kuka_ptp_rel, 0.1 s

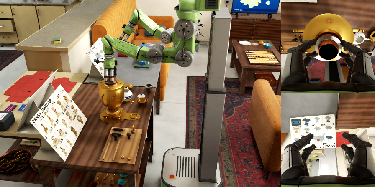R joints 30 -8 73 54 159 109 31, 606 -420 355, 52 -2 -86, 5 100 1, 76, tips 18 -46 147, 18 46 147, -18 46 147, -18 -46 147. L joints -11 -1 78 28 48 -131 149, 570 108 283, 0 0 -100, 1 -100 0, 59, tips 18 38 146, 18 -37 146, -18 -36 146, -18 37 146. Torso joints 840. Base. Camera 107 1730 1111, 14 -86 -49, -99 -15 -2

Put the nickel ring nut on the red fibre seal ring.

R: GRIP(75.7)
L: PTP_REL {A1 -0.07, A2 -0.57, A3 -0.30, A4 1.26, A5 -0.01, A6 -0.01, A7 -4.01}
L: GRIP(44.1)
